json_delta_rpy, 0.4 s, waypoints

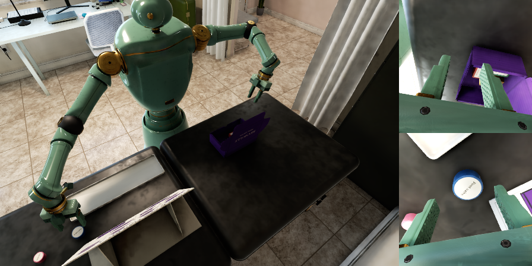R 548 -638 731, 19 -7 -98, 34 94 0, 74. L 432 385 819, 0 -37 -93, 100 -1 0, 40. Base. Camera 1069 -366 1578, -57 35 -74, 54 84 -2

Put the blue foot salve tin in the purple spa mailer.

{"right": {"position": {"x": 13.0, "y": -4.2, "z": -38.5}, "rotation": {"roll": -0.3, "pitch": 0.0, "yaw": 0.0}}, "left": {"position": {"x": 0.4, "y": 0.2, "z": -0.4}, "rotation": {"roll": 0.0, "pitch": 0.0, "yaw": 0.1}}, "base": {"forward": 0.1, "left": 0.1, "turn_left": 0.0}}
